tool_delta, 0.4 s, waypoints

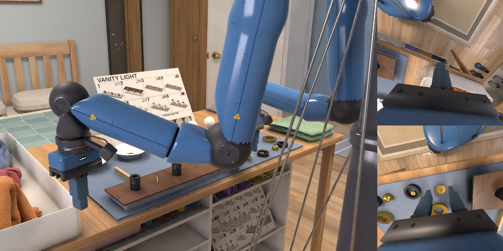R 215 469 1182, 0 100 0, -77 0 -64, 41. L -230 390 675, 0 100 0, -61 0 -79, 0. Base. Camera 1319, 0 31 95, 100 0 0

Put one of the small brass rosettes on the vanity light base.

R498501524500500500499 L500500500 B500500500
